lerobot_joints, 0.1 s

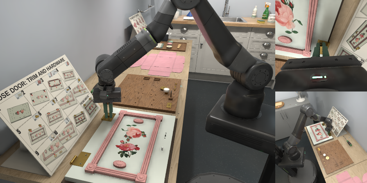R joints -45 54 73 0 53 -85, 517 360 32, 0 0 -100, 77 64 0, 8. Torso joints 501. Base. Camera -24 922 545, 51 -73 -46, -82 -57 0
{"j1.pos": -44.6, "j2.pos": 53.6, "j3.pos": 73.2, "j4.pos": 0.1, "j5.pos": 52.8, "j6.pos": -85.0, "grip.pos": 7, "t1.pos": 501.0, "forward.pos": 0.0, "left.pos": 0.0, "turn_left.pos": 0.0}

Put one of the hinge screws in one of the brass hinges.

{"j1.pos": -44.6, "j2.pos": 54.1, "j3.pos": 73.2, "j4.pos": 0.1, "j5.pos": 52.3, "j6.pos": -85.0, "grip.pos": 0, "t1.pos": 501.0, "forward.pos": 0.2, "left.pos": -0.1, "turn_left.pos": 0.0}
